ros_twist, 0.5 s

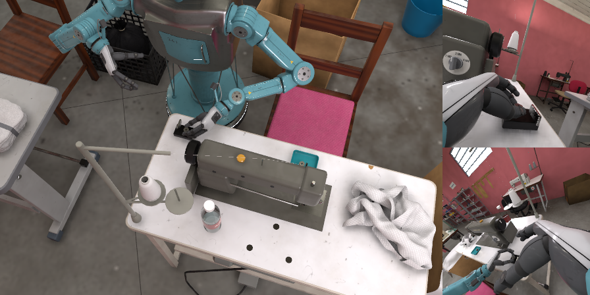R 437 -61 1027, -24 89 -40, 96 16 -22, 96, tips 15 -12 123, 21 106 124, 4 106 125. L 494 123 803, 34 -83 -43, -93 -24 -29, 23, tips 15 -36 125, 21 -81 126, 4 -66 126. Camera 1163 513 2204, -40 -15 -90, -30 95 -3

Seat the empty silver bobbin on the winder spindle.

right_twist: {linear: {x: 0.000, y: 0.000, z: 0.000}, angular: {x: 0.00, y: 0.00, z: 0.00}}
right_gripper: {position: 0.096}
right_thumb: {thumb_x: 0.000, thumb_y: 0.000, thumb_z: 0.000}
right_index: {index_x: 0.000, index_y: 0.000, index_z: 0.000}
right_middle: {middle_x: 0.000, middle_y: 0.000, middle_z: 0.000}
left_twist: {linear: {x: -0.002, y: -0.001, z: -0.003}, angular: {x: 0.00, y: 0.00, z: 0.00}}
left_gripper: {position: 0.008}
left_thumb: {thumb_x: 0.000, thumb_y: 0.000, thumb_z: 0.000}
left_index: {index_x: 0.000, index_y: 0.000, index_z: 0.000}
left_middle: {middle_x: 0.000, middle_y: 0.000, middle_z: 0.000}
